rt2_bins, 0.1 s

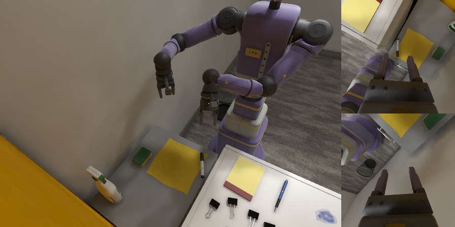R 364 -303 341, 0 0 -100, 77 -64 0, 48. L 416 -71 329, 47 21 -86, 41 -91 0, 42. Camera 894 130 970, -52 -42 -75, -54 84 -9

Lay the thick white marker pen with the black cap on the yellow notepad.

0 128 128 126 128 128 128 75 128 128 126 128 128 128 99
